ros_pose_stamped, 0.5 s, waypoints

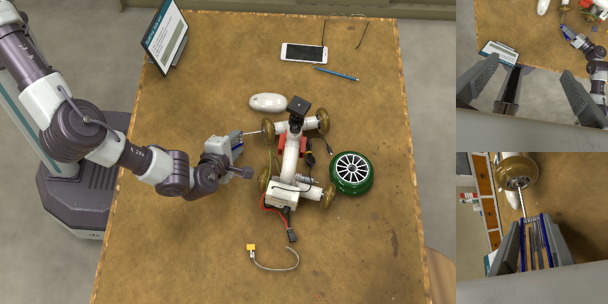R 575 -239 835, 34 81 -48, 15 -55 -82, 36. L 510 -71 1290, 0 0 -100, 0 -100 0, 104. Camera 629 -891 1896, -6 50 -86, 100 8 -2
right_pose: {position: {x: 0.5748, y: -0.2391, z: 0.8354}, orientation: {x: -0.861, y: 0.015, z: -0.188, w: 0.473}}
right_gripper: {position: 0.0364}
left_pose: {position: {x: 0.5101, y: -0.0707, z: 1.2902}, orientation: {x: -1.000, y: 0.000, z: 0.001, w: 0.001}}
left_gripper: {position: 0.1040}

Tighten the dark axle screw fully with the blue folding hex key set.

right_pose: {position: {x: 0.5651, y: -0.2418, z: 0.8357}, orientation: {x: -0.859, y: 0.016, z: -0.186, w: 0.476}}
right_gripper: {position: 0.0001}
left_pose: {position: {x: 0.5099, y: -0.0706, z: 1.2902}, orientation: {x: -1.000, y: 0.000, z: 0.001, w: 0.001}}
